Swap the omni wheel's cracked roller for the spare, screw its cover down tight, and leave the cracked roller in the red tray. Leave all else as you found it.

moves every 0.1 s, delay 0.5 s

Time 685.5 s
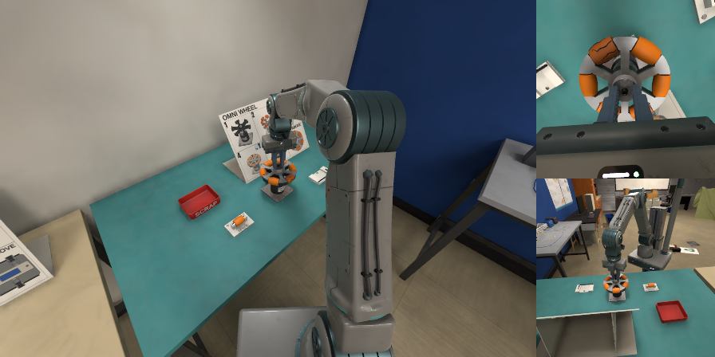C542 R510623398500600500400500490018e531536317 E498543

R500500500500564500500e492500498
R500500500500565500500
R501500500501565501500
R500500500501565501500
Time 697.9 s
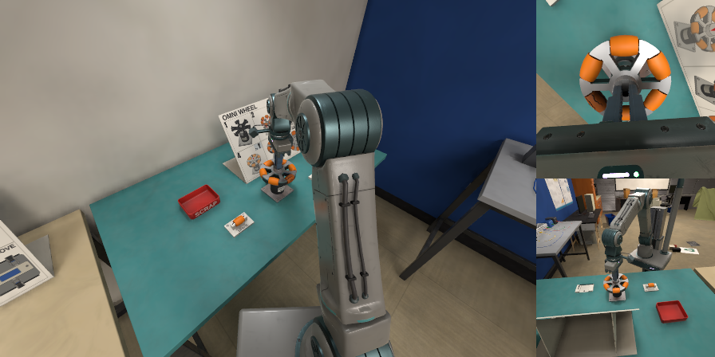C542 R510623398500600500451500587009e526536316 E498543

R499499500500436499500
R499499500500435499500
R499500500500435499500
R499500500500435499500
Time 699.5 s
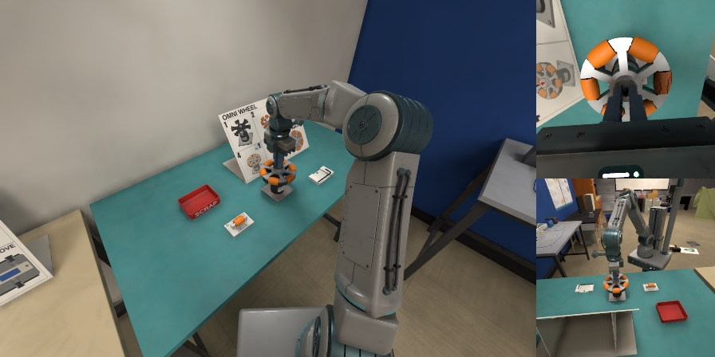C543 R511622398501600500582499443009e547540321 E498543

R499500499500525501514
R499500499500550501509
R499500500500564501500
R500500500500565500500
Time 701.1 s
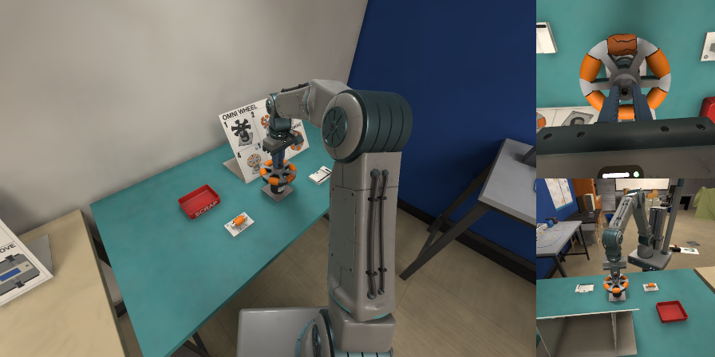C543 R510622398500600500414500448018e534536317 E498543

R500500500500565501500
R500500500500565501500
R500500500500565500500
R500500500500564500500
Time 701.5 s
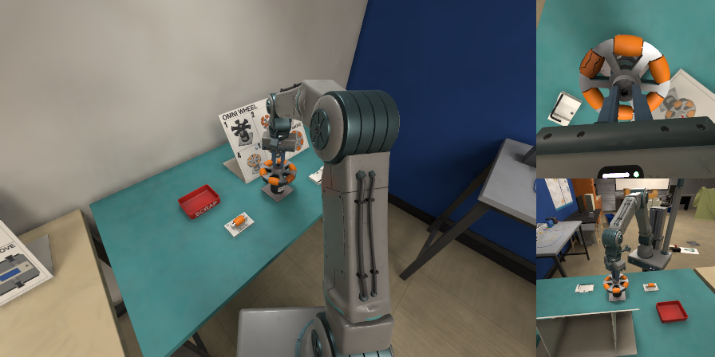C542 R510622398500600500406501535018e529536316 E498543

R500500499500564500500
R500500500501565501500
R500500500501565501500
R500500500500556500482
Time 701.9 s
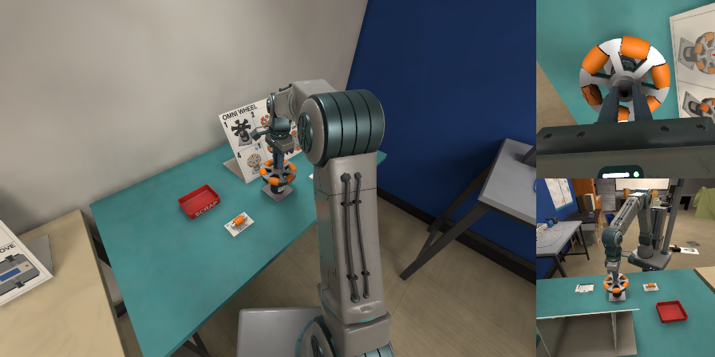C543 R510622398500600500469500595018e524536315 E498543

R500500500500515500500
R501500500500469500500
R502499499500441499500
R501499500500435499500
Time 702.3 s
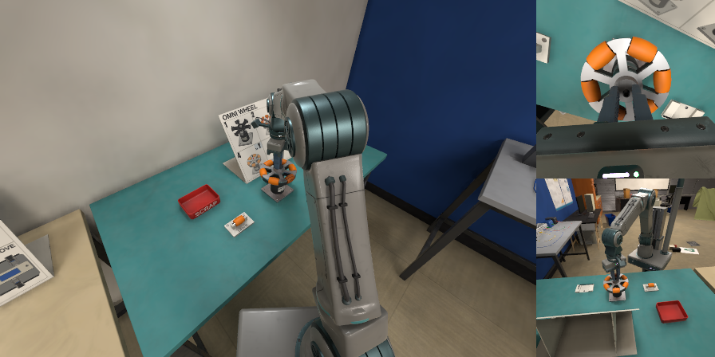C542 R510622398500600500555500583018e519536314 E498543

R499500500500435499500e516498503
R499500500500436500500
R499500500499436500500
R499499500499435499500
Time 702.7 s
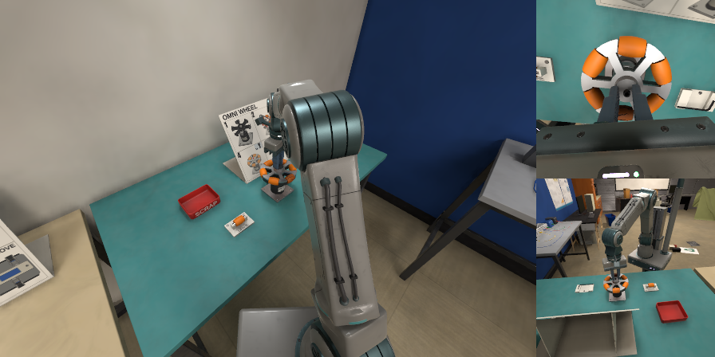C542 R510622398500600500538500592018e520536314 E498543

R499499500500435499500
R499499500500435500500
R499499500500436500500
R499499500500436500500
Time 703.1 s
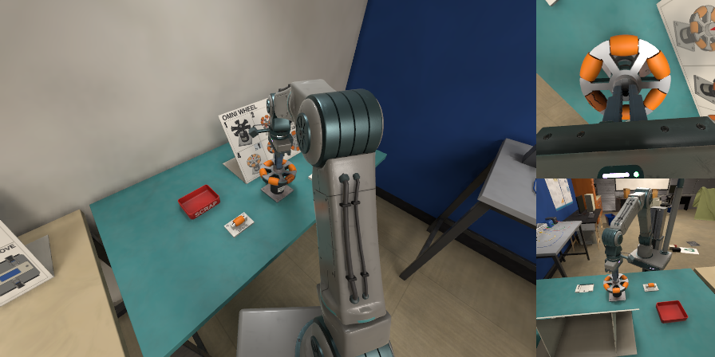C542 R510622398500600500452500588009e526536315 E498543

R499499500500435500500
R499499500500435499500
R499499500500435499500
R499499500500435499500
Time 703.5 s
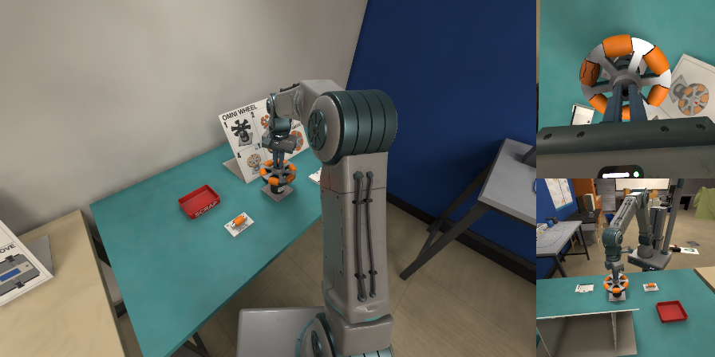C543 R510622398500600500401500517009e530536316 E498543

R499499500500435500500
R499499500500436500500
R499499500500436499500
R499499500500435499500
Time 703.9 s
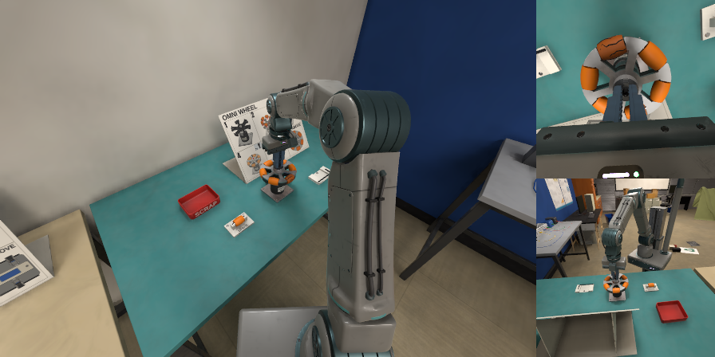C543 R511622398500600500426500433009e535536317 E498543

R499499500500435499500e517506506
R499499500499435500500
R499499500499436500500
R499499500500440500500
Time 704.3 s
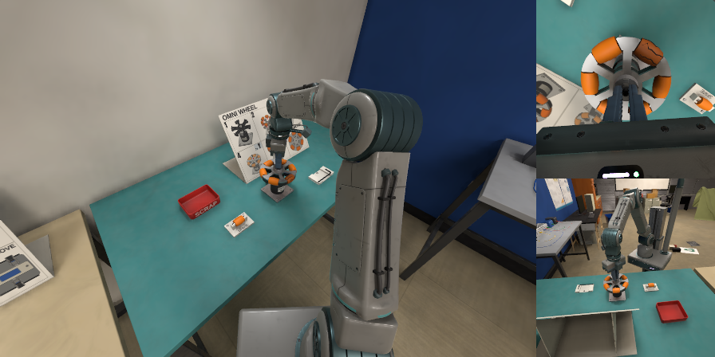C543 R511622398500600500506500400009e540537319 E498543

R499499500500460500500
R499500499500483500500
hold
hold
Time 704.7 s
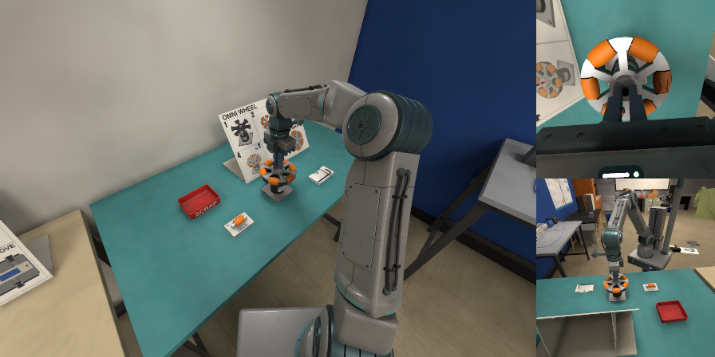C543 R510622398500600500582499443009e547540321 E498543

R499500500500501500540
R499500500500501500540
R500500500500500500534
hold
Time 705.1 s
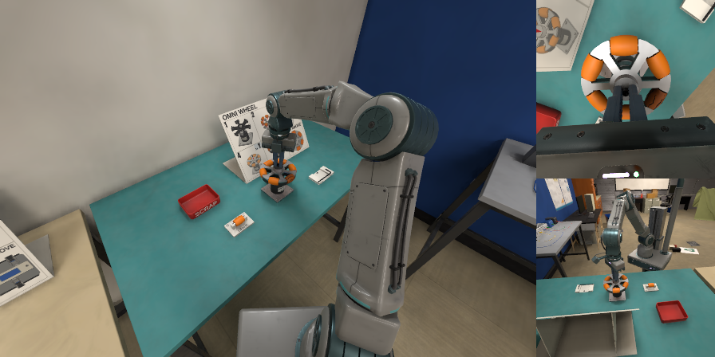C543 R510622398500600500597500475009e549540322 E498543

hold
hold
R500502500507499499500
R500504500514497498500
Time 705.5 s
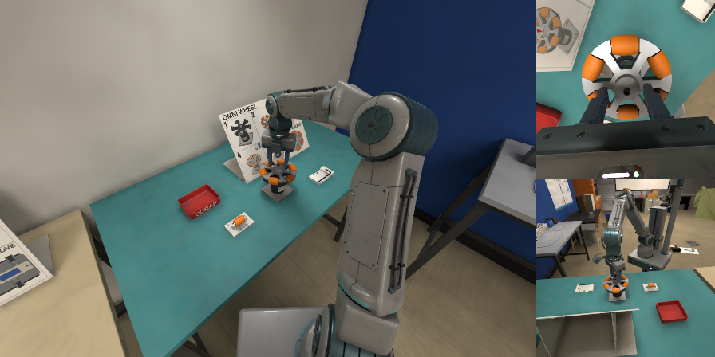C542 R510622398500600500597500475054e549540322 E498543

R500504500519497497500
R501503501520497496500
R501503502520497496500
R500503501519496496500
R500503500519496496500
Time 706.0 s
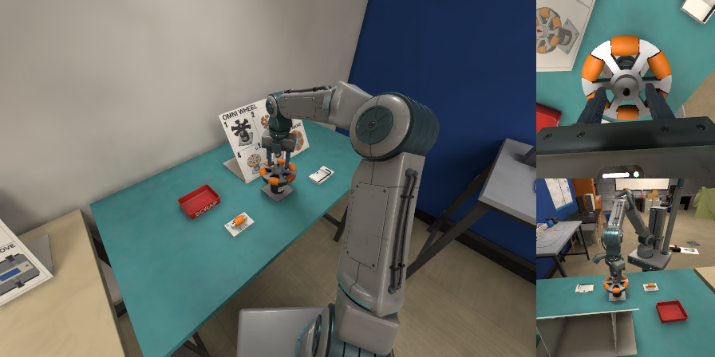C543 R510623398501600506597500476054e549538318 E498543

R500502500518497496500
R499500499512498497500
R499500500
hold
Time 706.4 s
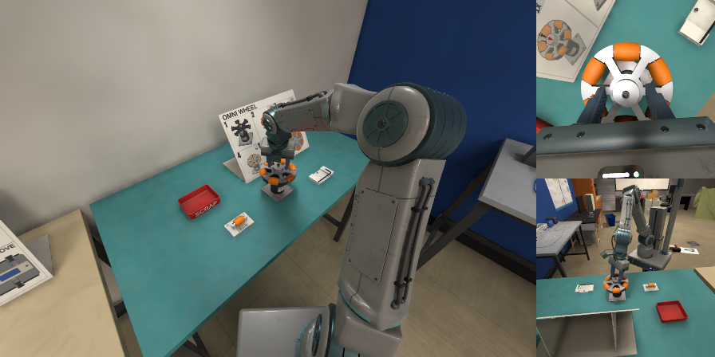C542 R510624399505594533598501481054e545531308 E498543

hold
hold
R500500500500500500460
R500500500500500500460
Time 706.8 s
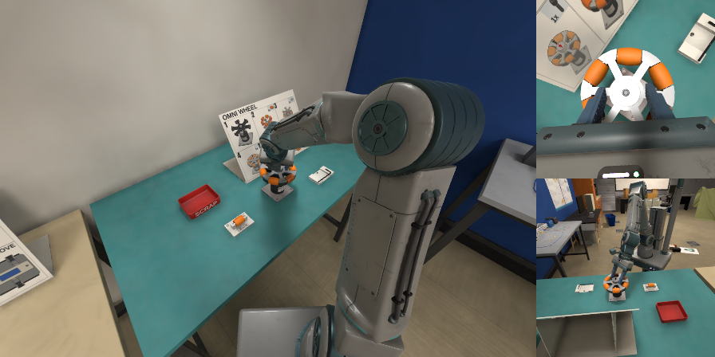C542 R510625399508585551599500485054e540528302 E498543

R500500500500500500460
R499500500500500500490
R499500500500500500490
R500500500500500500490
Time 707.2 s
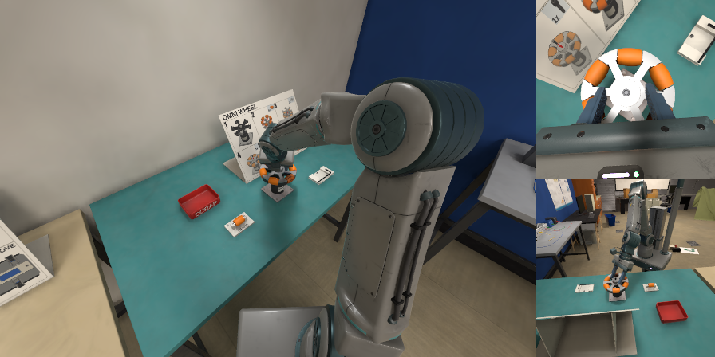C542 R510625399508585551599500485049e540528302 E498543

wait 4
R499497500
R499494500
hold
hold
R499499500
R499498500
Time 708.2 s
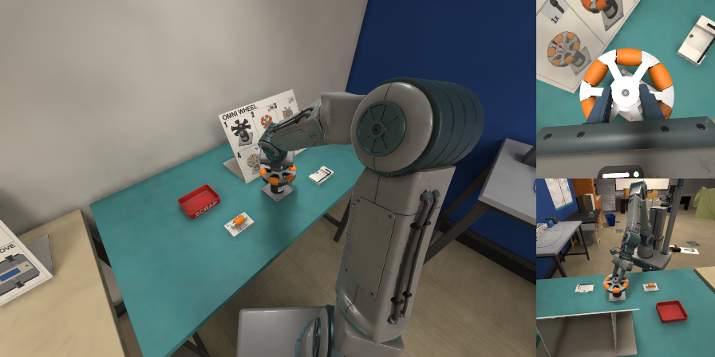C543 R511625399508586551599500484037e540528302 E498543

hold
hold
hold
hold
hold
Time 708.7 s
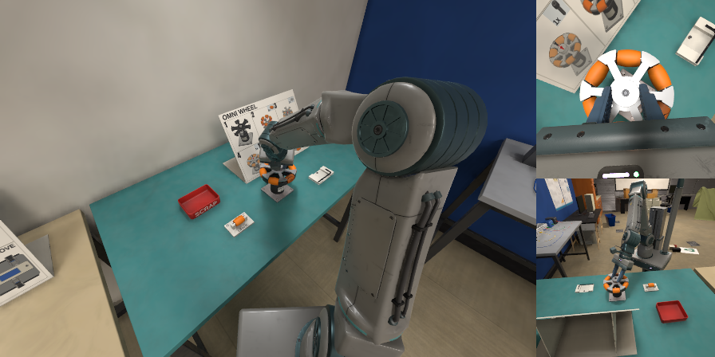C543 R511623399509586551599499484037e540528301 E498543

R501499500
hold
hold
hold
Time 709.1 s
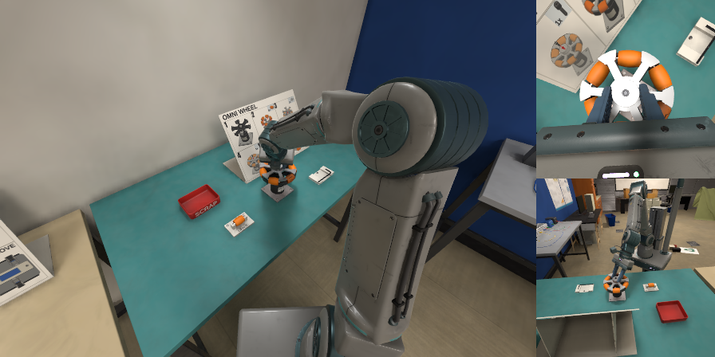C543 R510623399508585551599500485037e540528301 E498543

R499488498
R496477495
R482476484
R468484472
R458493464
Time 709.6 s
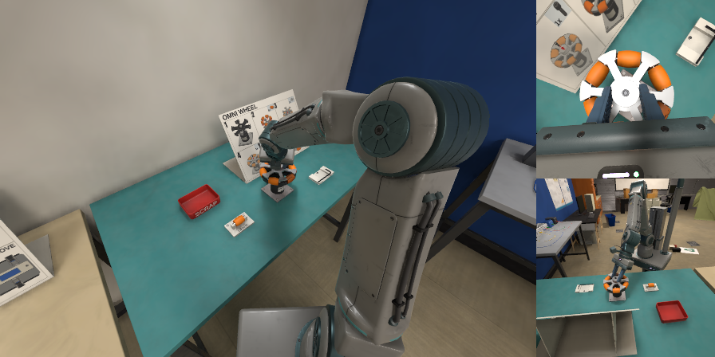C543 R511623399508585551599500485037e541528301 E498543

R455497462
R455501462
R455501462
R455500461
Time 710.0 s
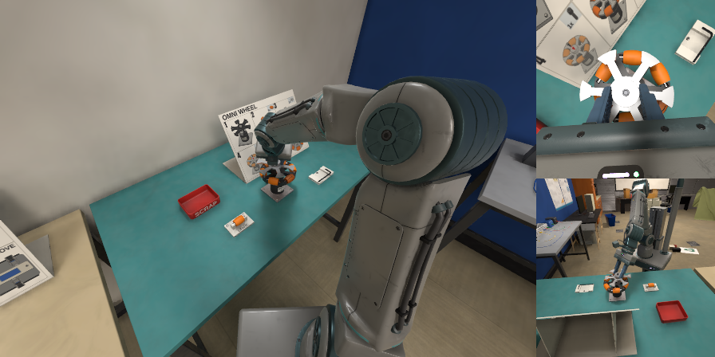C543 R504615393508585551599500484037e538525294 E498543

R456500462
R456500462
R455501462499500501500
R455500462
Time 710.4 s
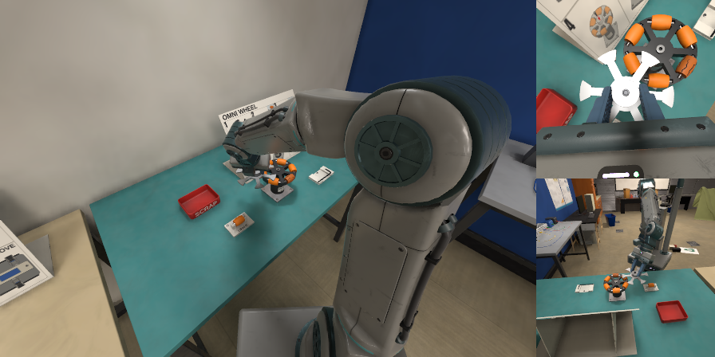C543 R486615378509585551599499484037e533524288 E498543

R455501462
R456502462
R457507463
R465522470
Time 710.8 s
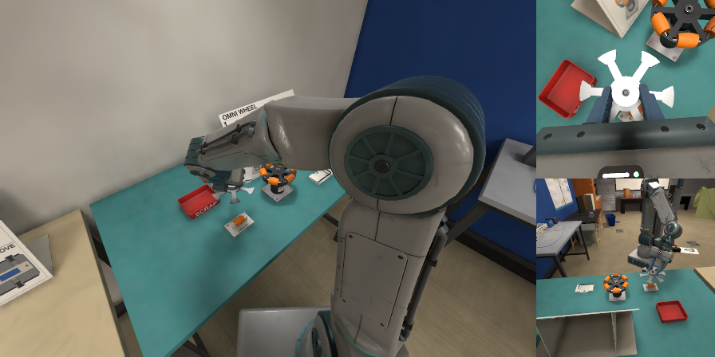C542 R468615362509585551599500484037e528524288 E498543

R474538479
R485551488
R492556494e475519529
R497556497500499501500e476521528
